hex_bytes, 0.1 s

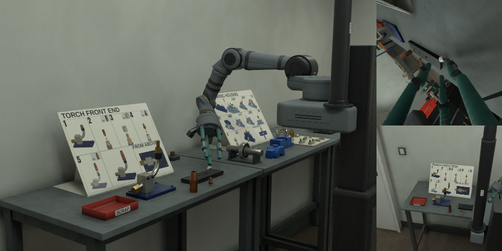R 94 404 1833, 5 66 -75, -22 74 63, 46. Base. Camera 1306, 0 15 99, 100 0 0

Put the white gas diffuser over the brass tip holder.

8158097FC8057D6A73A47800800800
